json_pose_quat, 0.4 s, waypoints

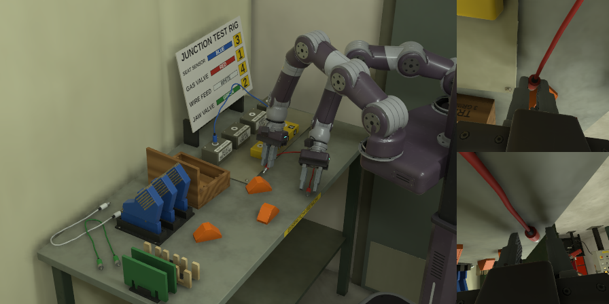R 317 197 21, -33 62 -71, -88 -48 -1, 35. L 481 227 56, -7 28 -96, -98 -21 1, 14. Base. Camera -965 1760 1381, 62 -58 -52, -68 -73 0
{"right": {"position": [0.317, 0.197, 0.021], "rotation": [0.195, -0.797, 0.471, 0.325], "gripper": 0.035}, "left": {"position": [0.481, 0.227, 0.056], "rotation": [0.089, -0.768, 0.624, 0.115], "gripper": 0.014}, "base": [0.000, 0.000, 0.000]}

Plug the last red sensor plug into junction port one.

{"right": {"rotation": [0.197, -0.797, 0.470, 0.325], "gripper": 0.000}, "left": {"position": [0.480, 0.227, 0.056], "gripper": 0.000}}
